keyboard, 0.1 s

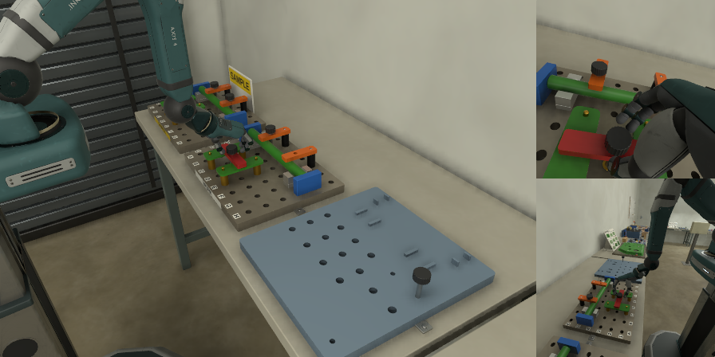R -136 576 1056, -7 90 42, 99 0 17, 40, tips 8 21 123, 25 76 125, 6 76 125. Base. Camera 1529, -3 54 84, 100 6 0

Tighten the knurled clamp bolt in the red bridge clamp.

> z7 thumb -1 2 0
